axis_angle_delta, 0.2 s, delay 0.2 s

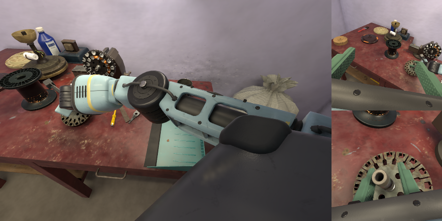R 808 -15 80, 77 14 -62, 43 -83 35, 40. L 475 362 505, 93 -28 -26, -31 -94 -11, 110. Camera 185 -51 524, 53 -44 -73, -64 -77 0

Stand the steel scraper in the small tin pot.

right position: 0.0 0.0 0.0; rotation: 0.22 -0.73 -0.65 0.1; gripper: 0.0
left position: 0.0 0.0 0.0
